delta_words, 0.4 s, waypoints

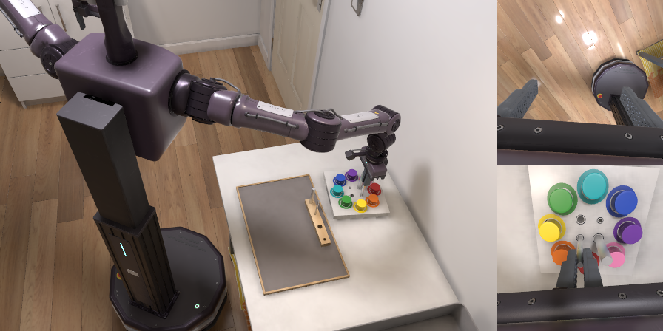R 422 1194 925, 0 100 0, -20 0 98, 8. L -554 959 1446, 0 100 0, 92 0 -38, 110. Base. Camera 1302, 1 77 64, 100 -2 0

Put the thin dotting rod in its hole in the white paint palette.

R down 9 tipaway 0 close 8 L right 0 tipaway 0 B500500500
